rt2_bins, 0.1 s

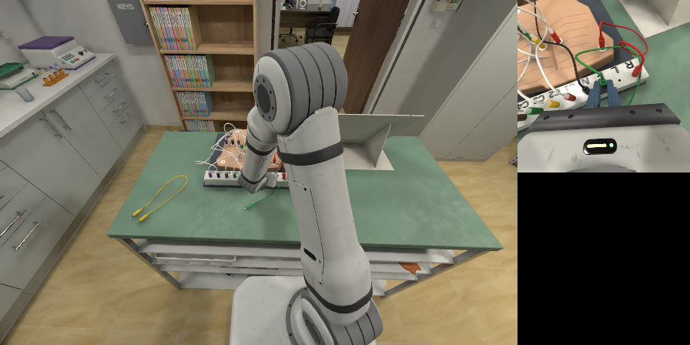R 540 116 70, 67 -24 -70, -33 -94 0, 11. Base. Head 0 48. Camera 1 150 690, 67 0 -74, 0 -100 0

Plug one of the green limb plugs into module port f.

0 128 128 126 128 128 128 255 128 128 128 128 128
